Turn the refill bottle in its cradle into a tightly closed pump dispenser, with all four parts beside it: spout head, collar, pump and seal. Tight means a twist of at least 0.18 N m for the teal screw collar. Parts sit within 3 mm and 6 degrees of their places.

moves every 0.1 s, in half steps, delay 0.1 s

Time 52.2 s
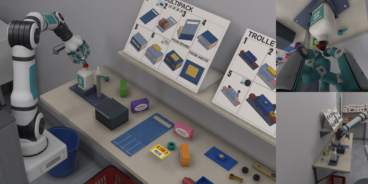C536 R447759662554584505561457566013t500486643i518494647m487483593r508503629l506492628e405672563

hold
R499498499
R497498500
R496498498
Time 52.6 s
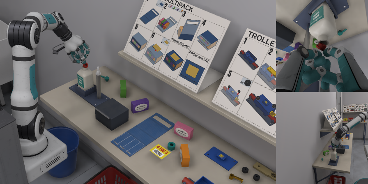C536 R447759662554584505561457566013t500486643i518494647m487483593r508503629l506492628e404672563

R496498498
R496496498
hold
R497498500
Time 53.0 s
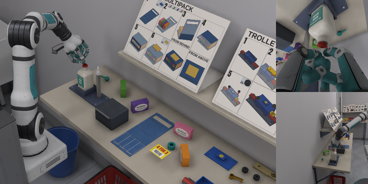C536 R446759663554584505561457566013t500486643i518494647m487483593r508503629l506492628e404673563

R497498500
hold
hold
hold
R502500493
